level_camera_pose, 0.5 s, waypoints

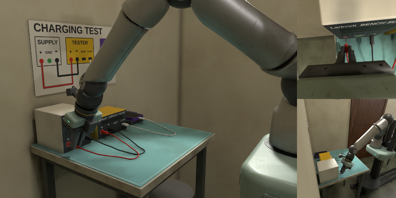R -234 303 768, -35 91 24, 58 0 82, 9. Base. Camera 341, 0 20 98, 100 0 0
R441576442465591524558500582009 B500500500

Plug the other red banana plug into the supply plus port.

R441576443465591524558500582000
